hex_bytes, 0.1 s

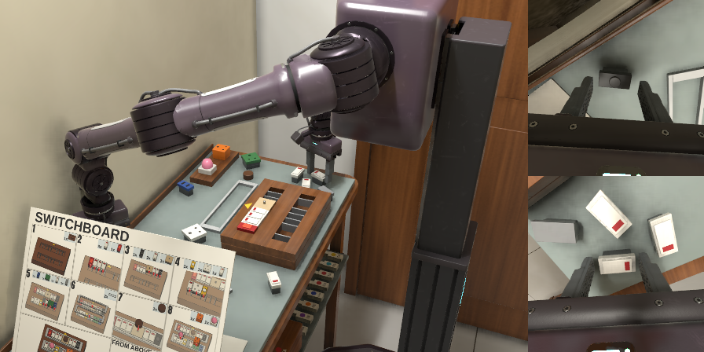R 146 883 1412, 0 100 0, -69 0 73, 56. L -360 860 1040, 0 100 0, 85 0 52, 57. Base. Camera 935, -1 53 85, 100 1 0

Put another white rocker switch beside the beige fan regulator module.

800800800800800800DB68008008008008008007BE800800800
